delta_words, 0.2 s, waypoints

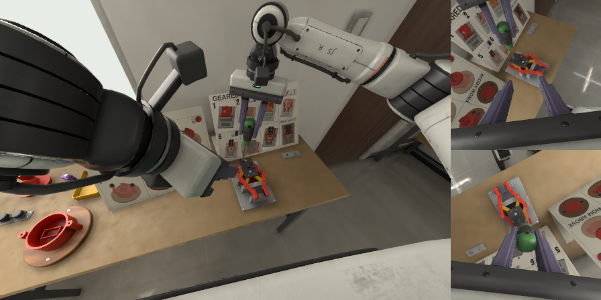R 72 313 354, -5 100 -4, -94 -3 33, 33. L -10 252 186, 38 81 45, 76 0 -65, 52. Base. Head -10 49. Camera 569, 0 75 66, 100 0 0

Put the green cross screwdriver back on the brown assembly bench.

R left 16 up 5 near 54 tipnear 6 cw 10 tipleft 3 close 32 L down 1 away 1 tipaway 0 B500500500
